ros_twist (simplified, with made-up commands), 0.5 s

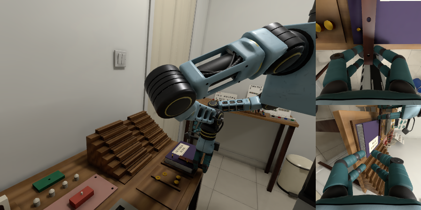R 407 32 90, -25 85 -47, -13 45 88, 12, tips 18 -14 131, 19 14 131, -19 14 131, -19 -14 131. L 222 202 48, 1 0 -100, 41 -91 0, 23, tips 18 19 131, 19 -20 131, -19 -19 131, -19 19 131. Base. Camera -101 684 454, 78 -56 -28, -56 -83 8

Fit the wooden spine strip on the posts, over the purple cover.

right_twist: {linear: {x: 0.000, y: 0.000, z: 0.000}, angular: {x: 0.00, y: 0.00, z: 0.00}}
right_gripper: {position: 0.012}
right_thumb: {thumb_x: 0.000, thumb_y: 0.000, thumb_z: 0.000}
right_index: {index_x: 0.000, index_y: 0.000, index_z: 0.000}
right_middle: {middle_x: 0.000, middle_y: 0.000, middle_z: 0.000}
right_ring: {ring_x: 0.000, ring_y: 0.000, ring_z: 0.000}
left_twist: {linear: {x: 0.000, y: -0.001, z: 0.003}, angular: {x: 0.00, y: 0.00, z: 0.00}}
left_gripper: {position: 0.001}
left_thumb: {thumb_x: 0.001, thumb_y: -0.034, thumb_z: -0.014}
left_index: {index_x: 0.000, index_y: 0.050, index_z: -0.024}
left_middle: {middle_x: 0.000, middle_y: 0.049, middle_z: -0.024}
left_ring: {ring_x: 0.000, ring_y: -0.049, ring_z: -0.024}
cmd_vel: {linear: {x: 0.000, y: 0.000}, angular: {z: 0.000}}
